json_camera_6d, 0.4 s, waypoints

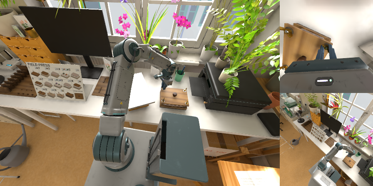R 195 -47 897, -1 61 79, -38 -73 56, 16. Base. Head -80 53. Camera 773, 0 -61 -80
{"arm": {"position": [0.195, -0.047, 0.897], "rotation": [-0.923, 0.303, -0.238, -0.385, -0.734, 0.559], "gripper": 0.016}, "base": [0.000, 0.000, 0.000], "head": [-1.400, 0.919]}

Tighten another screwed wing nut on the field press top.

{"arm": {"position": [0.197, -0.048, 0.897], "rotation": [-0.945, -0.259, 0.199, 0.327, -0.751, 0.574], "gripper": 0.000}, "base": [0.000, 0.000, -0.001], "head": [-1.400, 0.919]}
